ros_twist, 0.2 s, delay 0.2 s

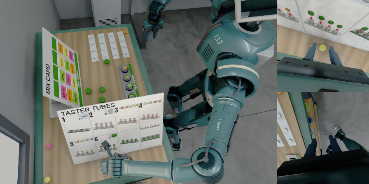R 405 -218 95, -1 0 -100, -81 -59 0, 41. L 404 540 39, 13 -21 -97, -85 -52 0, 42. Base. Camera 337 682 945, 5 -50 -86, -97 -24 9

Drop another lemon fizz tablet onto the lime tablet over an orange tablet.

right_twist: {linear: {x: 0.000, y: 0.000, z: 0.000}, angular: {x: 0.00, y: 0.00, z: 0.00}}
right_gripper: {position: 0.041}
left_twist: {linear: {x: 0.001, y: 0.000, z: -0.009}, angular: {x: 0.00, y: 0.00, z: 0.08}}
left_gripper: {position: 0.019}
cmd_vel: {linear: {x: 0.000, y: 0.000}, angular: {z: 0.00}}
